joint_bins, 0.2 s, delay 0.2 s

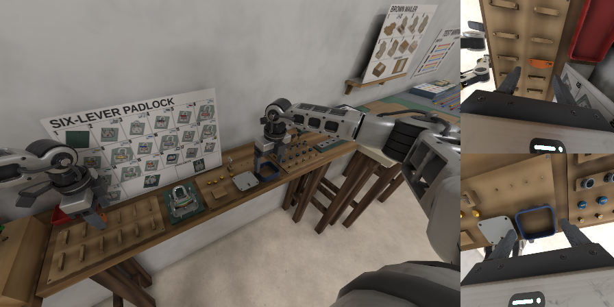R joints 67 59 -76 86 -101 84 -157, 476 -355 55, 0 0 -100, 6 -100 0, 91. L joints 93 32 -113 82 -84 68 -44, 506 174 53, 0 -1 -100, 100 -4 0, 64. Torso joints 405. Base. Camera 117 -36 488, 70 -32 -64, -42 -91 0

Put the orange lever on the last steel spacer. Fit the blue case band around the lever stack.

128 128 128 128 128 128 128 211 128 128 125 127 129 125 127 149 128 128 128 128
